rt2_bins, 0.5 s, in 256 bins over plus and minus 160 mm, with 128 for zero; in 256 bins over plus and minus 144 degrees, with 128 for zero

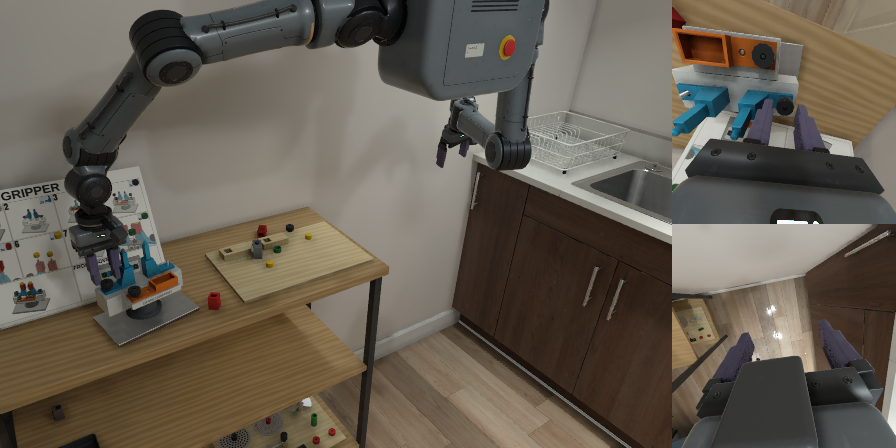R 350 -446 164, 24 -21 -95, -3 -98 21, 94. L 248 710 137, 0 0 -100, -12 99 0, 32. Base. Camera -788 855 775, 72 -52 -47, -57 -82 4

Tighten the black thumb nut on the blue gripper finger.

0 128 128 128 128 128 128 0 127 129 119 128 128 128 169 128 128 128
